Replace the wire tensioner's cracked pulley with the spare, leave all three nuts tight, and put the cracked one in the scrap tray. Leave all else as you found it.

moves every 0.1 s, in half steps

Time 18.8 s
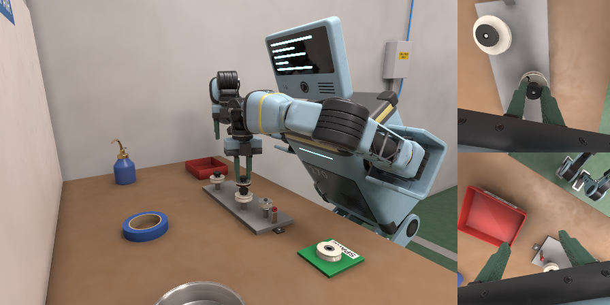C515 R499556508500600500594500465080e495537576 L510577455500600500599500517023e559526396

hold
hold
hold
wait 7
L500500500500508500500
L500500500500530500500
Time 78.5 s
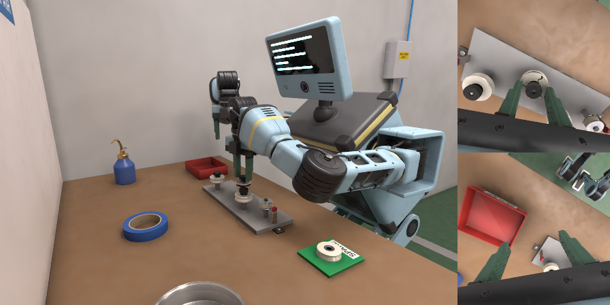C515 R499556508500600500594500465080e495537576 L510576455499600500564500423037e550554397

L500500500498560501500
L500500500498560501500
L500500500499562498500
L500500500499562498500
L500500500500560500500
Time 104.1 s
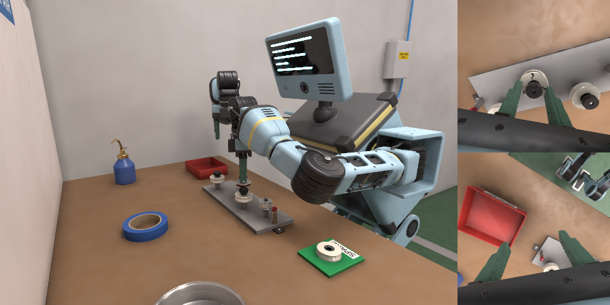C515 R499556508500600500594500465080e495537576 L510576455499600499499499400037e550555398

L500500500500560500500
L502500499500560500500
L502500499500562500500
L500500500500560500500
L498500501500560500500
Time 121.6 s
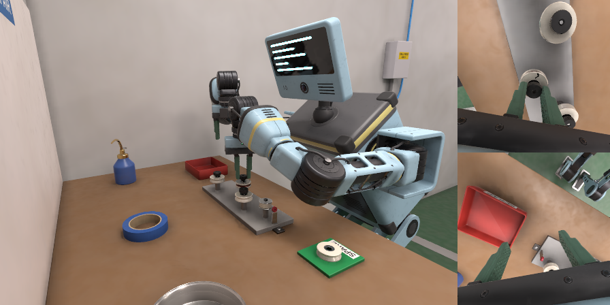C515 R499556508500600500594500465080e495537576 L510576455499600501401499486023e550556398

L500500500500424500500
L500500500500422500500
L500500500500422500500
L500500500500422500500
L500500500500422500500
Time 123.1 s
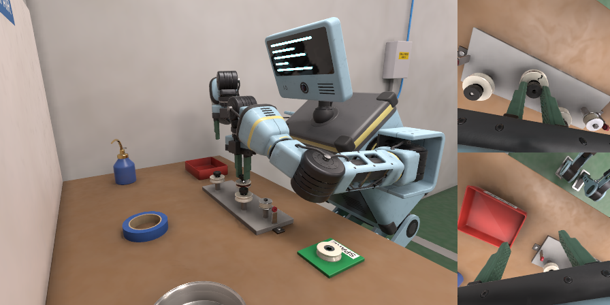C515 R499556508500600500594500465080e495537576 L510576455500600499572499431023e549554398

L500500500501422502500
L500500500499422503500
L500500500500422500500
L500500500500432500500
L500500500500462500500
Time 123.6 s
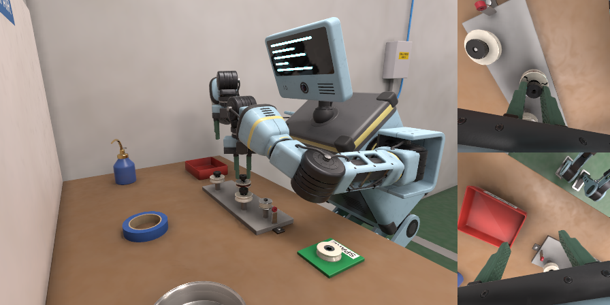C515 R500556508500600500594500465080e495537576 L510576455501600499600499490023e550555398

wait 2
L500500500500500500500
hold
L500498500
Le502490496
L500498500
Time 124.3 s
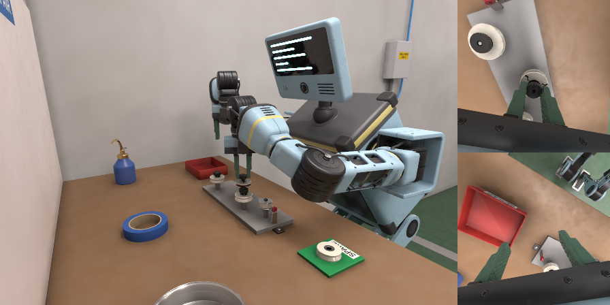C515 R499556508500600500594500465080e495538576 L510576455500600499600500501023e550554398

Le503488498
L500496500
Le504486495
L500500500
Le503488498
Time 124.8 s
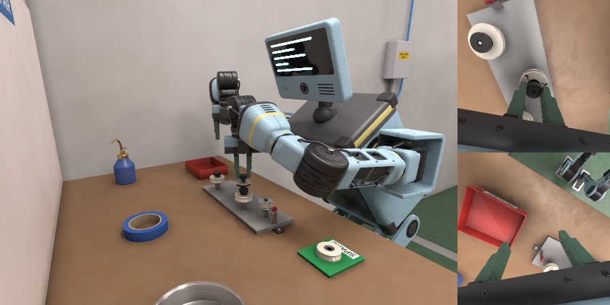C515 R499556508500600500594500465080e495538576 L510576454501600499600499501023e550551397

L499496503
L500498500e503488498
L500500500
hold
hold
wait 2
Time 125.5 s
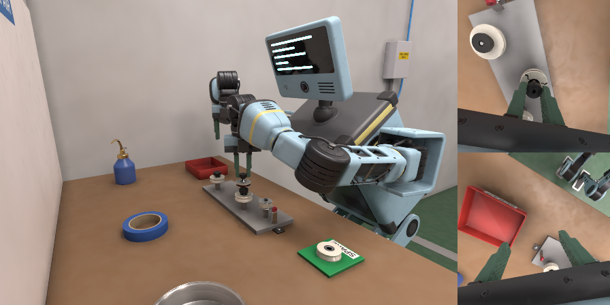C515 R499556508500600500594500465080e495537576 L510575455501600499600500501023e551548397

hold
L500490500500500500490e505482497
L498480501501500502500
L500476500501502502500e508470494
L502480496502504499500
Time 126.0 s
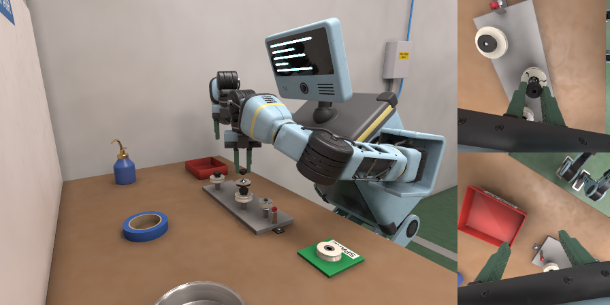C515 R499556508500600500594500465080e495538576 L510571455500600499600500500024e552544396

L506484491502510499500e515472487
L510486486500518500500e521466481
L512488482500524500500e521470481
L512494482500526500500e521476481
L512498482500524500500e521478481
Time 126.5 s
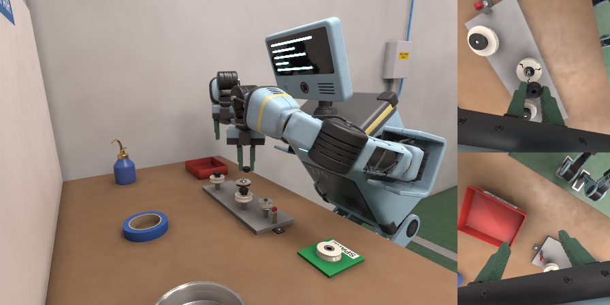C515 R499556508500600500594500465080e495537576 L513568451500600500598500480023e557536392

L512498482500524500500e522476483
L512502482500526500500
L510502483500526500500
L512502485500526500500e515494483
L513506484500526500500e520484484
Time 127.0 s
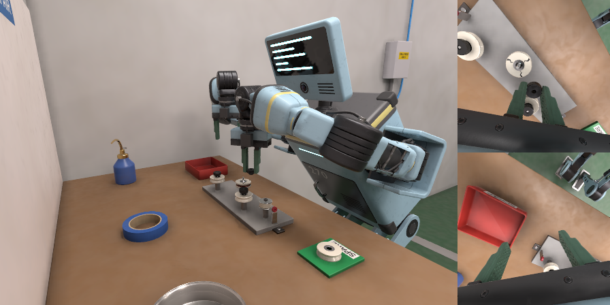C515 R499556508500600500594500465080e495537576 L516569446500600500590500457023e561533387

L513506484500528500500
L513506484499528498500
L509504484500526500500
L509506484500526500500
L510506486500528500500
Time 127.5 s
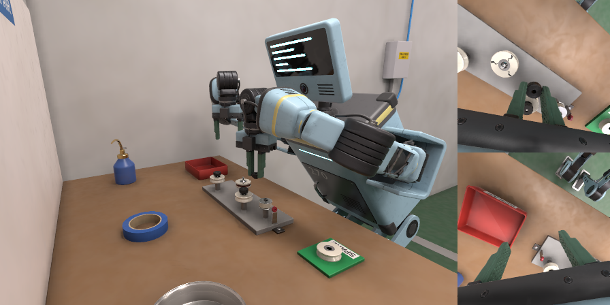C515 R500556508500600500594500465080e495538576 L519570441500600500576500435023e565534383

L509508489500528500500
L508510490500526500500
L508510490500526500500e508504490
L508512490499528498500
L508518490500530500500e509504489
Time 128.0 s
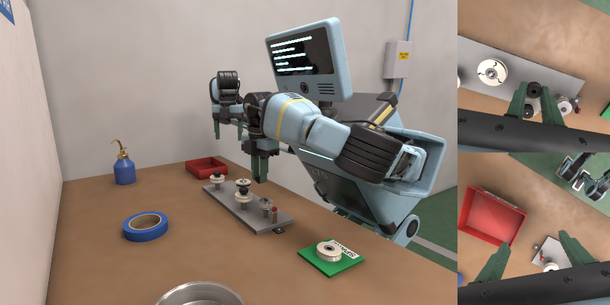C515 R500556508500600500594500465080e495537576 L521573439500600500558500419023e567537380

L504524492500528500500e512496489
L504526495500522500500
L505526497500514500500
L502526496500508500500
L501526497500504500500
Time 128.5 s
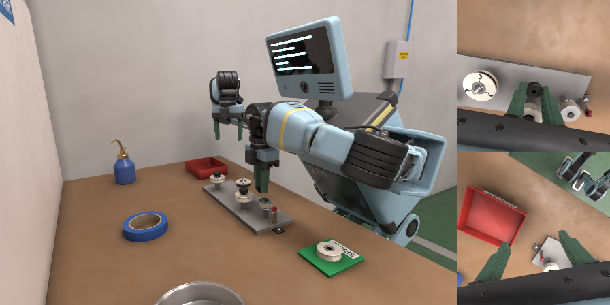C515 R499556508500600500594500465080e495537576 L522581437500600500542500409023e569539377

L500526500
L500524500
L500522500
L500514500
hold
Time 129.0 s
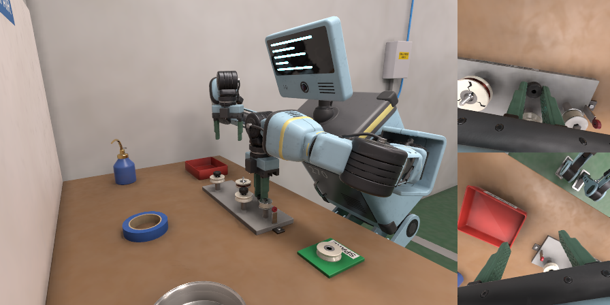C515 R499556508500600500594500465080e495537576 L522586437500600500542500409023e568542376

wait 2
L500502500
L500506500
L501508502
L501506502
L500506500
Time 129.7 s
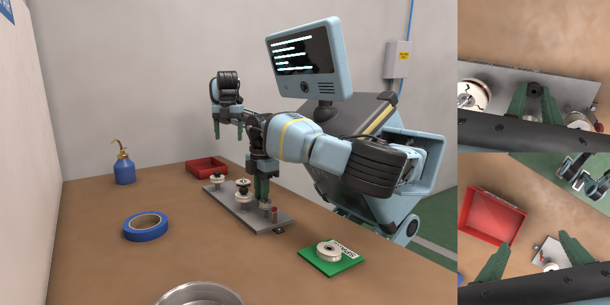C515 R499556508500600500594500465080e495537576 L523587437500600500542500409023e568543376

L500506500
L500506500
L500506500
L500506500e502498499
L500506500
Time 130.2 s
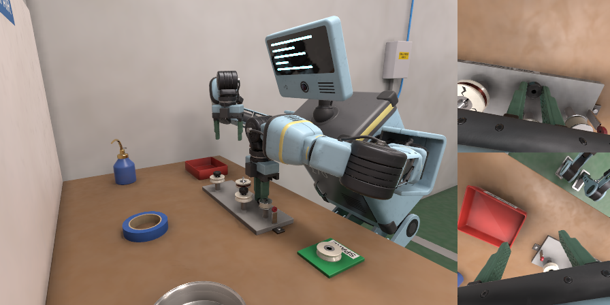C515 R499556508500600500594500465080e495537576 L522589437500600500542500409023e568544376

L500506500
R500500500 L500500500
hold
hold
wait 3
L500500500500500500515
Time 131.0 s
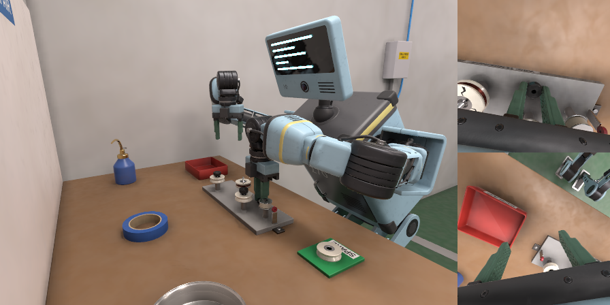C515 R500556508500600500594500465080e495537576 L522589437500600500542500409023e568544376

L500500500500500500513
hold
hold
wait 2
L500488500
L502476499
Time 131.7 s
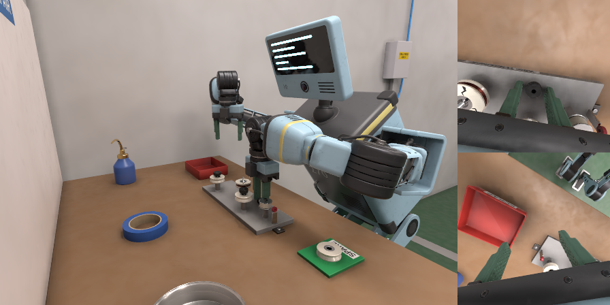C515 R499556508500600500594500465080e495537576 L522588437500600500542500409036e568543376

L500470500
L500466500502500499500
L501460497502502499500
L503458493
L507454486500504500500
